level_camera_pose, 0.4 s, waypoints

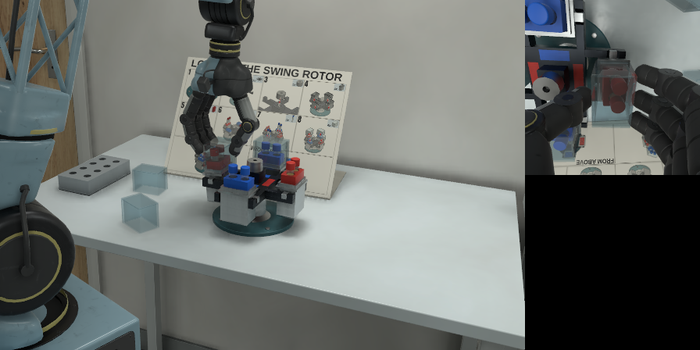R -74 361 1124, -4 100 1, -92 -4 39, 41, tips 0 -33 175, 30 32 178, 0 32 178, -30 31 178. Base. Camera 514, 1 36 93, 100 -3 0
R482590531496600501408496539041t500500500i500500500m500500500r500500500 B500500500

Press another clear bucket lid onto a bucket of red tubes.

R482591531496600501408496539026t500508498i500495499m500495499r500494499
